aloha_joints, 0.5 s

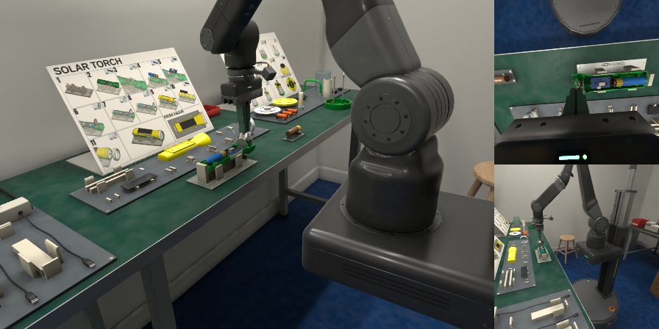R joints 11 33 102 0 45 -7, 455 -140 91, 0 0 -100, 6 100 0, 1. Torso joints 436. Base. Camera -31 561 370, 52 -75 -41, -83 -55 -5
[0.185, 0.576, 1.777, -0.002, 0.787, -0.119, 0.01, 0.436, 0.000, 0.000, 0.000]

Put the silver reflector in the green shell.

[0.186, 0.583, 1.777, -0.002, 0.780, -0.120, 0.00, 0.436, 0.000, 0.000, 0.000]
